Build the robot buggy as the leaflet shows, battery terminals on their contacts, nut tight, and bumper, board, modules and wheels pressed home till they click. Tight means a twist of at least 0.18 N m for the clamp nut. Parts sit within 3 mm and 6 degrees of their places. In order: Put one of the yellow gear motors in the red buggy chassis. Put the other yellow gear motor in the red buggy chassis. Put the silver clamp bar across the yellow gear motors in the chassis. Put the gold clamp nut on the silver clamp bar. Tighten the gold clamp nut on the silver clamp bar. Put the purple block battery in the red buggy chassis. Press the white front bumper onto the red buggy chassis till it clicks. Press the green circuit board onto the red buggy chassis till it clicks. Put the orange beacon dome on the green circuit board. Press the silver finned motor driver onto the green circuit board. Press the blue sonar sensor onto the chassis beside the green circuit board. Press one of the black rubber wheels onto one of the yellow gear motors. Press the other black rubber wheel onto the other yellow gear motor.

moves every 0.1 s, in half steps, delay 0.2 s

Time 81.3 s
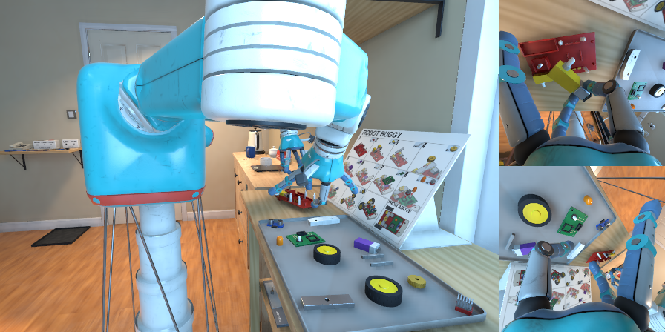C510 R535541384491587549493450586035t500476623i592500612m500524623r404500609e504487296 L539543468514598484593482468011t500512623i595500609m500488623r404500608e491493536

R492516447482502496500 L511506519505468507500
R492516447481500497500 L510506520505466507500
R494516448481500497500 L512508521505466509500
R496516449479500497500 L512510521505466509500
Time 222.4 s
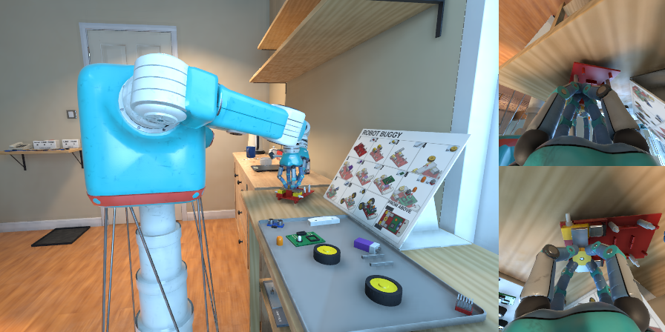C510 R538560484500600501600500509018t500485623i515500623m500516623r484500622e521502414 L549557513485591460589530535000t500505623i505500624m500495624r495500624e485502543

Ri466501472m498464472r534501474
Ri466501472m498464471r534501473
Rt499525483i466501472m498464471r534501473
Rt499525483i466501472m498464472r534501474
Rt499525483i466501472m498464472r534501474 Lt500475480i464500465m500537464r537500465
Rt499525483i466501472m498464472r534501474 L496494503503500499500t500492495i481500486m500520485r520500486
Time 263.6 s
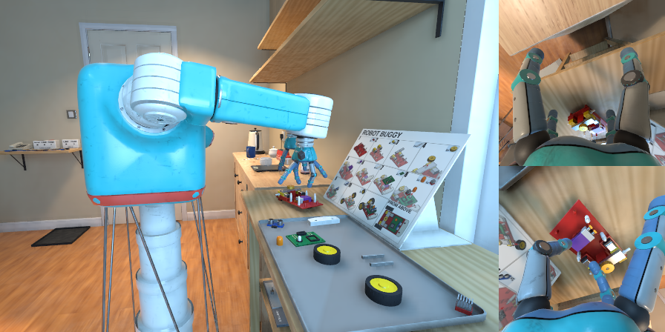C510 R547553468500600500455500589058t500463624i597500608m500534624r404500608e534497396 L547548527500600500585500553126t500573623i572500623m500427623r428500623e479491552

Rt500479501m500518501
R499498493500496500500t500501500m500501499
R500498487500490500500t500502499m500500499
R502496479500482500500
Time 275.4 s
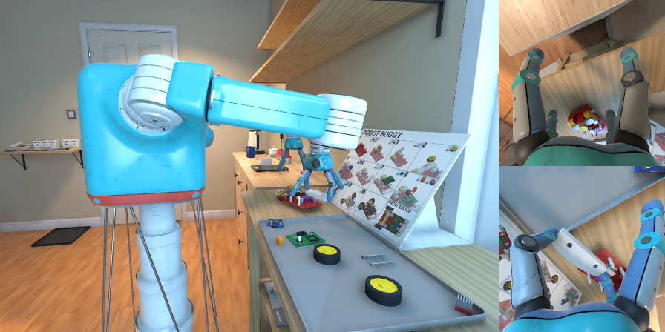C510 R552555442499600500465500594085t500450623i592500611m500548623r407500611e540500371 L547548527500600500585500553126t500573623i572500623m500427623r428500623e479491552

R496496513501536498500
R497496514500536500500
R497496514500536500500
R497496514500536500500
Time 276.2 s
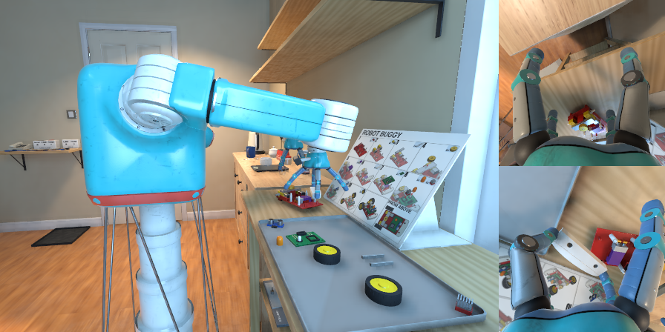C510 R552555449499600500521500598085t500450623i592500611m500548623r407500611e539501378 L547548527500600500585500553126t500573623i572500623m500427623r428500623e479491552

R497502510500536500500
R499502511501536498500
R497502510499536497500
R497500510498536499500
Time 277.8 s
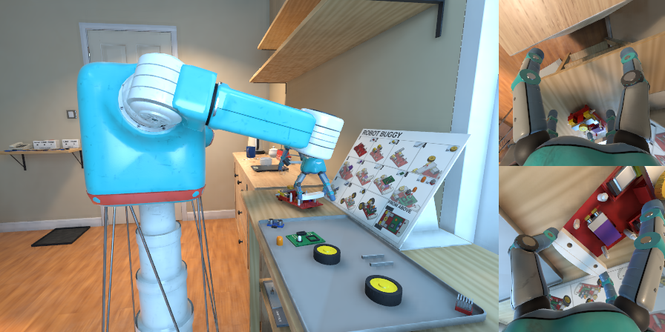C510 R552561457500600500589500545085t500450623i592500611m500548623r407500611e535507386 L547548527500600500585500553126t500573623i572500623m500427623r428500623e479491552

R498498499
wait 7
R498498499
R499500497
hold
R501500498
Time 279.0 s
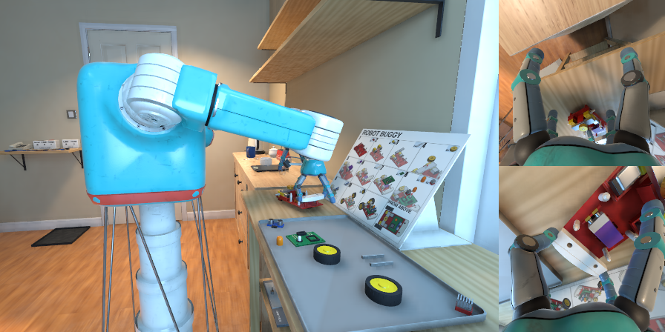C510 R552562457500600500589500545085t500450623i592500611m500548623r407500611e535507386 L547548527500600500585500553126t500573623i572500623m500427623r428500623e479491552

R499504497
R499506497
R499504497
R498502499
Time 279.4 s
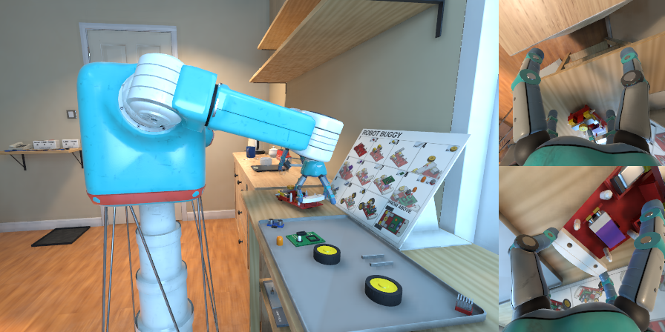C510 R552563456500600500589500545085t500450623i592500611m500548623r407500611e535508386 L547548527500600500585500553126t500573623i572500623m500427623r428500623e479491552

R498502499
R498504499
R498504499
hold
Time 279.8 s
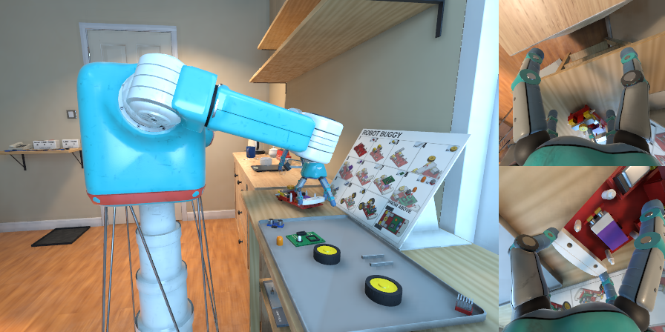C510 R552565456500600500589500545085t500450623i592500611m500548623r407500611e535509386 L547548527500600500585500553126t500573623i572500623m500427623r428500623e479491552

R497498501
R497498501
hold
hold
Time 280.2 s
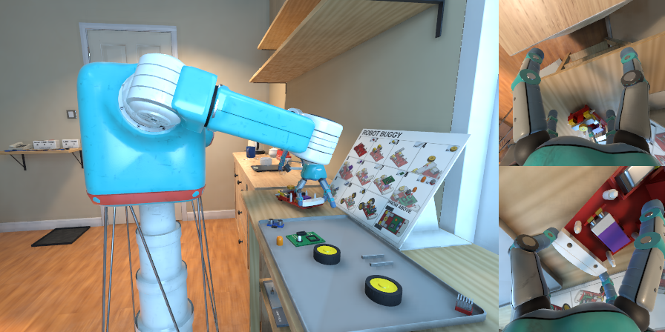C510 R552565456500600500589500545085t500450623i592500611m500548623r407500611e535509386 L547548527500600500585500553126t500573623i572500623m500427623r428500623e479491552

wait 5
R498498499
hold
R498500499
R498502499
R498502499
R498502499
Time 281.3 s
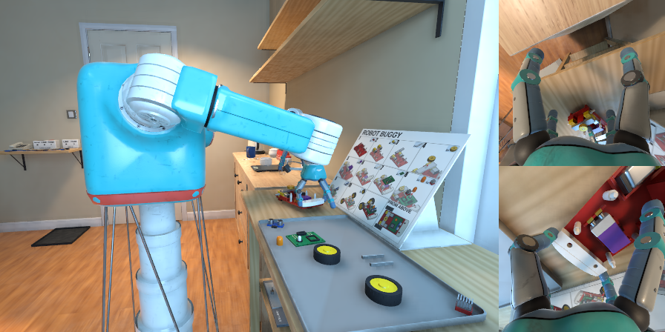C510 R552566456500600500589500545085t500450623i592500611m500548623r407500611e534509386 L547548527500600500585500553126t500573623i572500623m500427623r428500623e479491552

R498502499e503496499
R498502499
R500502500
R498504499
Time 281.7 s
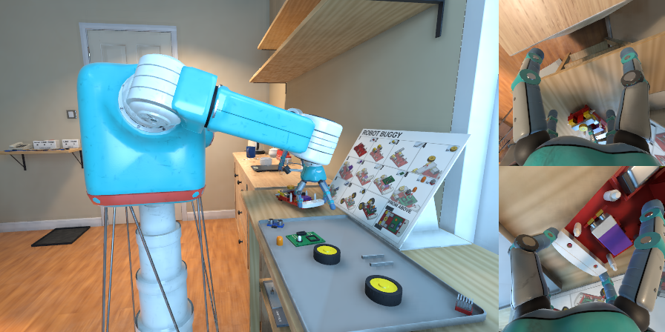C510 R552567456500600500589500545085t500450623i592500611m500548623r407500611e535509386 L547549527500600500585500553126t500573623i572500623m500427623r428500623e479491552

R498504499
hold
hold
hold
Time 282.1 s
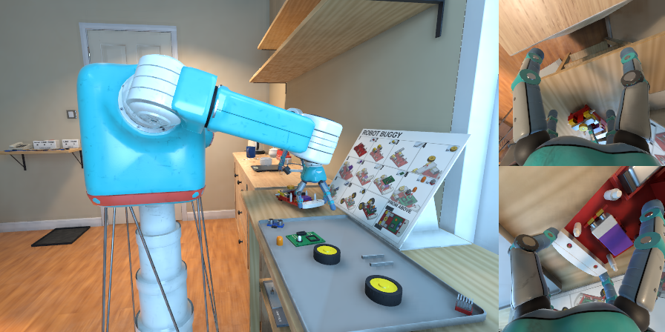C510 R552567456500600500589500545085t500450623i592500611m500548623r407500611e535509386 L547548527500600500585500553126t500573623i572500623m500427623r428500623e479491552

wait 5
R498500499
R498498499
hold
R498498499
hold
hold
Rt500495500m500500501
Rt500482498m500514499
Rt500479496m500516498
Rt500481495m500516497
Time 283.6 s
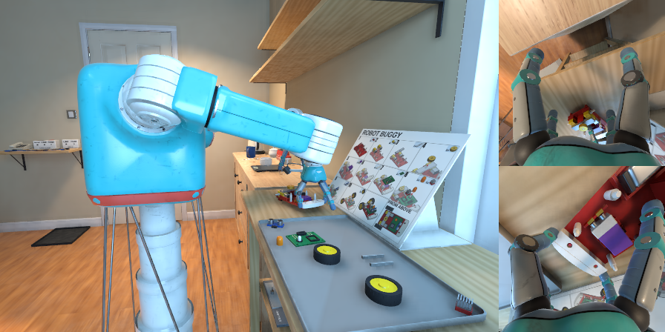C510 R552567456500600500589500545088t500448623i592500611m500549623r407500611e535509386 L547548527500600500585500553126t500573623i572500623m500427623r428500623e479491552

Rt500499500m500505499
Rt500509503m500497501
Rt500512504
Rt500508502m500495501
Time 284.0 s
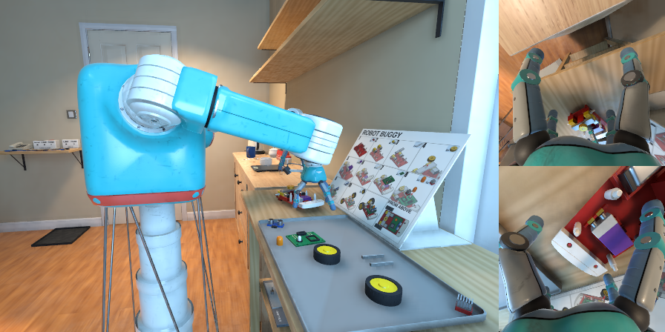C510 R552567456500600500589500545119t500431620i592500611m500563622r407500611e535509386 L547548527500600500585500553126t500573623i572500623m500427623r428500623e479491552

Rt500504501
hold
hold
Rt500501500
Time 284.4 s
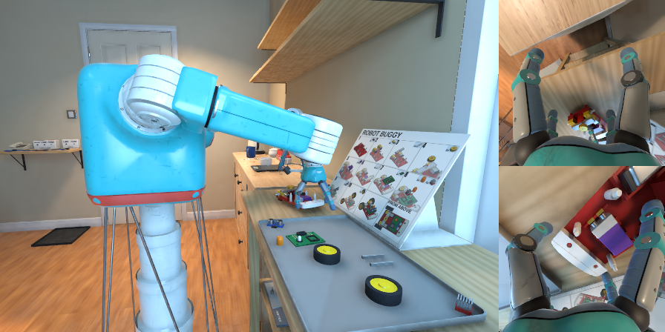C510 R552567456500600500589500545104t500441623i592500611m500558623r407500611e535509386 L547548527500600500585500553126t500573623i572500623m500427623r428500623e479491552

R500496500
R500488500
R498480499
R498476499
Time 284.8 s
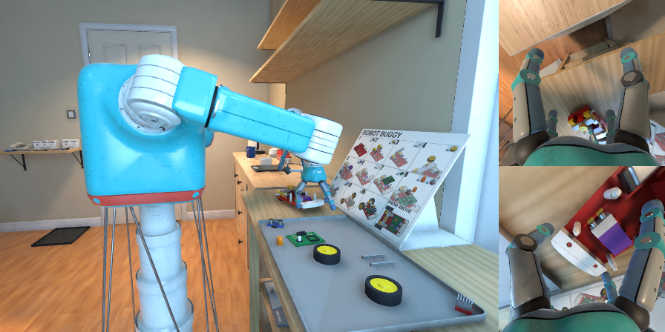C510 R552567456500600500589500545102t500442623i592500611m500558623r407500611e535509386 L547548527500600500585500553126t500573623i572500623m500427623r428500623e479491552

R498478499
R498486499
hold
hold
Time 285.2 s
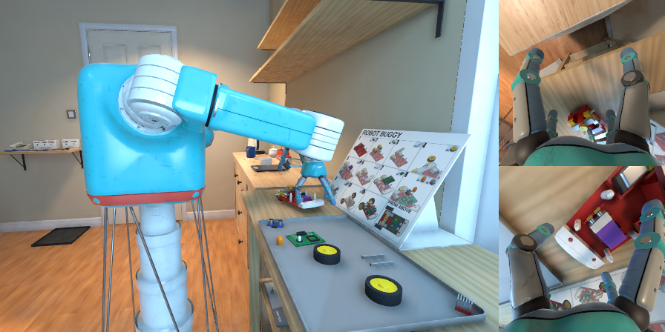C510 R552563456500600500589500545102t500442623i592500611m500558623r407500611e535507386 L547548527500600500585500553126t500573623i572500623m500427623r428500623e479491552

Rt500509500m500492500
Rt500525501m500484501
Rm500484501
Rt500521500m500487501
Rt500512499m500488500
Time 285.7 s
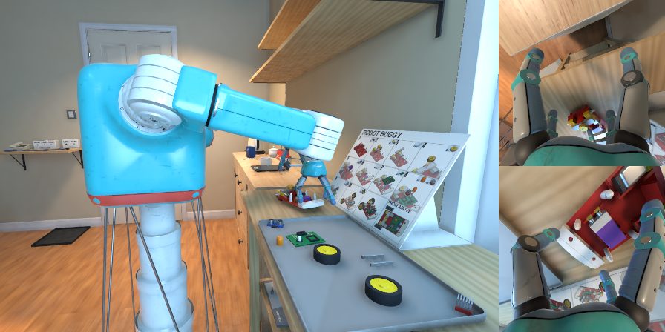C510 R552563456500600500589500545072t500461624i592500611m500546623r407500611e535507386 L547548527500600500585500553126t500573623i572500623m500427623r428500623e479491552

Rm500488500
Rm500488499
Rm500490500
hold
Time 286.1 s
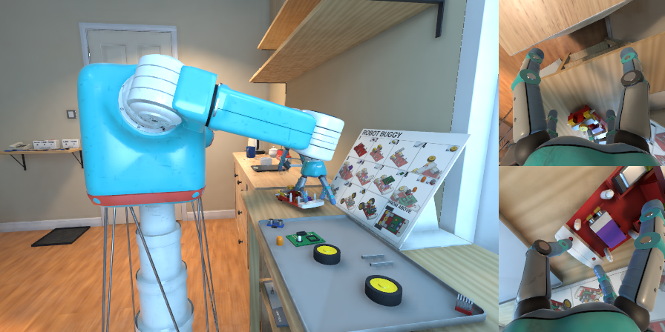C510 R552563456500600500589500545047t500473623i592500611m500533624r407500611e535507386 L547548527500600500585500553126t500573623i572500623m500427623r428500623e479491552

Rm500496500
hold
hold
hold
R497498501
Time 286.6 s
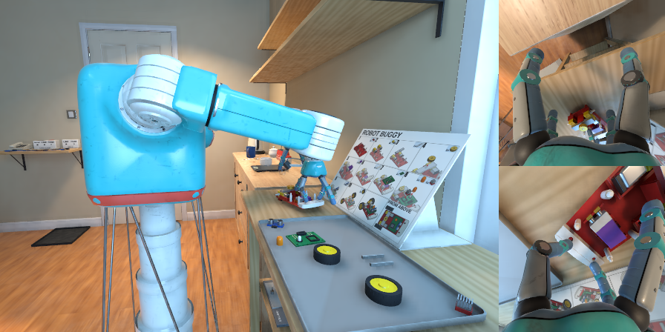C510 R552563456500600500589500545040t500473623i592500611m500527624r407500611e535507386 L547548527500600500585500553126t500573623i572500623m500427623r428500623e479491552

hold
R496500503
R496500503
R496502503
R496502503
R497502501
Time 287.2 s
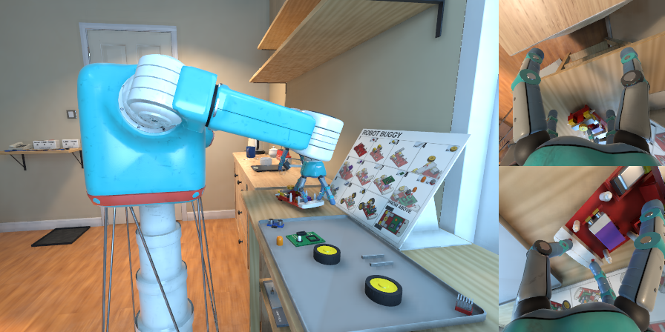C510 R552564457500600500589500545040t500473623i592500611m500527624r407500611e535507387 L547548527500600500585500553126t500573623i572500623m500427623r428500623e479491552

R497504501t500501500
R497506501
R497508501m500501500
Rt500502500
R497510501
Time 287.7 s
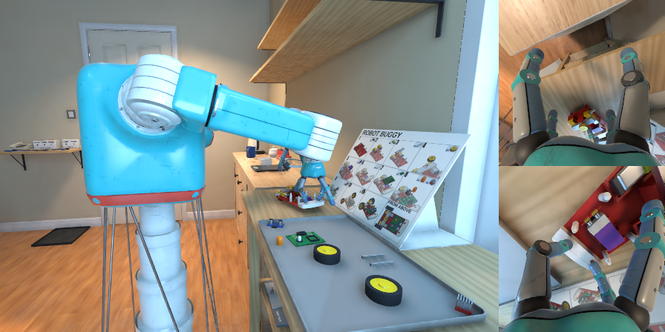C510 R552564457500600500589500545040t500473623i592500611m500526623r407500611e535507387 L547548527500600500585500553126t500573623i572500623m500427623r428500623e479491552

Rt500503499m500502501
hold
hold
hold
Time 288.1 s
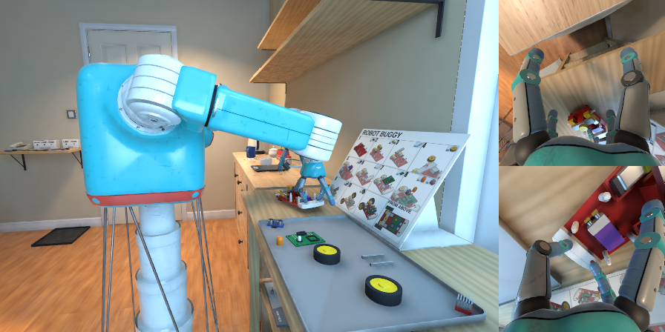C510 R552564457500600500589500545040t500474623i592500611m500527623r407500611e535508387 L547548527500600500585500553126t500573623i572500623m500427623r428500623e479491552

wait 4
R498510499
R498512499
R498514499
R498516499
R498518499
R497520501t500499501m500499501
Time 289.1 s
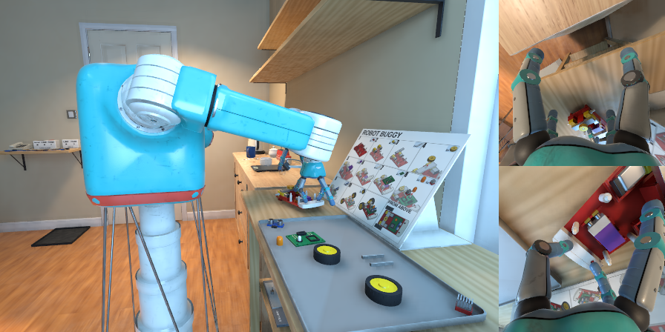C510 R552564457501600500589500545040t500474622i592500611m500527623r407500611e535508387 L547548527500600500585500553126t500573623i572500623m500427623r428500623e479491552

R497522501t500499502m500498501
R497524501t500498503m500498502
Rt500499503m500498502
Rt500501502m500498502
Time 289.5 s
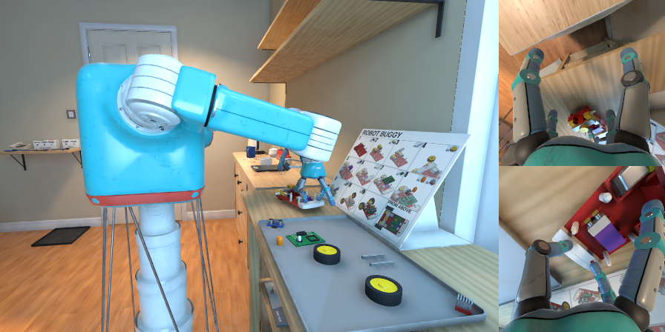C510 R552564457501600500589499545040t500473623i592500611m500526622r407500611e535508387 L546548527500600500585500553126t500573623i572500623m500427623r428500623e479491552

Rt500503501m500500503
hold
hold
R494526504
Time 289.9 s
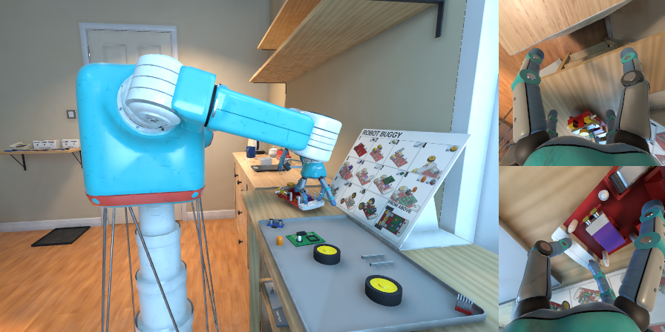C510 R552564457501600500589499545039t500471625i592500611m500523623r407500611e535508387 L546548527500600500585500553126t500573623i572500623m500427623r428500623e479491552

hold
hold
Rt500501497m500504499
Rt500501495m500507499
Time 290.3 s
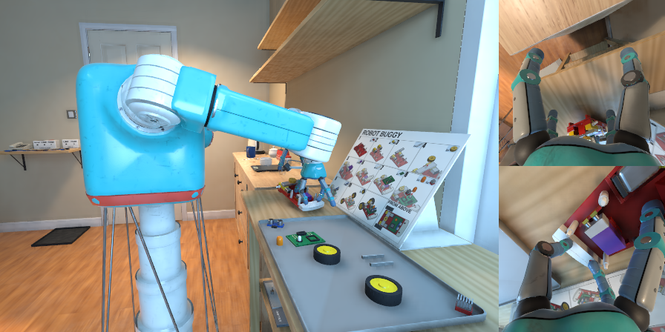C510 R552565457501600500589499545037t500473625i592500611m500523624r407500611e535508387 L546548527500600500585500553126t500573623i572500623m500427623r428500623e479491552

Rt500500495m500507499
Rt500502495m500509500
Rt500501499m500509502
Rt500500504m500505503
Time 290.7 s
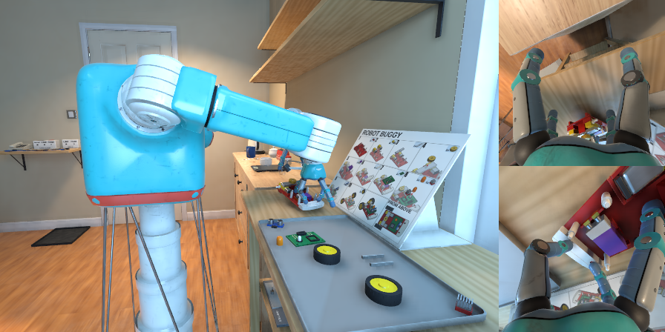C510 R552566457500600500589499545039t500474619i592500611m500526621r407500611e535508387 L547548527500600500585500553126t500573623i572500623m500427623r428500623e479491552

R498512499
R500510500
R500512500
R501512498
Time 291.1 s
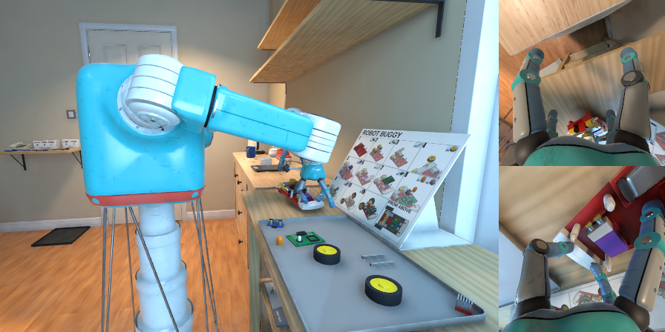C510 R552565457500600500589500545039t500475621i592500611m500527621r407500611e535508387 L546548527500600500585500553126t500573623i572500623m500427623r428500623e479491552

R499510497
R498508499
hold
hold
